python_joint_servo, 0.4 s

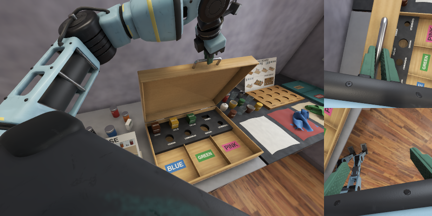R joints -15 127 26 94 124 -87 19, 408 -434 1237, 0 0 -100, 0 -100 0, 110. L joints 120 21 -88 82 83 -80 11, 576 63 1294, 57 -13 -81, -67 -64 -37, 12. Torso joints 516. Base. Head 26 43. Camera 86 35 1447, 66 32 -68, 43 -90 0
right.servo_j([-0.254, 2.222, 0.455, 1.637, 2.166, -1.518, 0.323])
right.gripper.move(0.110)
left.servo_j([2.103, 0.367, -1.533, 1.429, 1.442, -1.392, 0.194])
left.gripper.move(0.012)
torso.move(0.516)
base.move(0.000, 0.000, 0.000)
head.move(0.449, 0.751)

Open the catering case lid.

right.servo_j([-0.252, 2.224, 0.457, 1.634, 2.168, -1.520, 0.323])
left.servo_j([2.094, 0.392, -1.550, 1.309, 1.445, -1.342, 0.045])
left.gripper.move(0.000)
head.move(0.448, 0.752)
